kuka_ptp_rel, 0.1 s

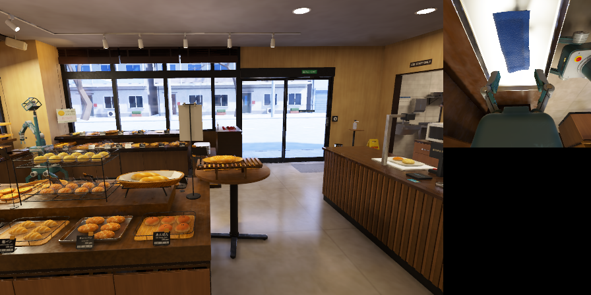R joints 29 45 84 0 50 64, 535 -284 838, 1 0 -100, -100 5 -1, 56. Base. Camera -2960 4516 1606, -7 -98 -20, -100 7 -2

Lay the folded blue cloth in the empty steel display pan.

PTP_REL {A1 -0.03, A2 -1.08, A3 0.37, A4 0.00, A5 0.71, A6 0.04}
GRIP(60.4)
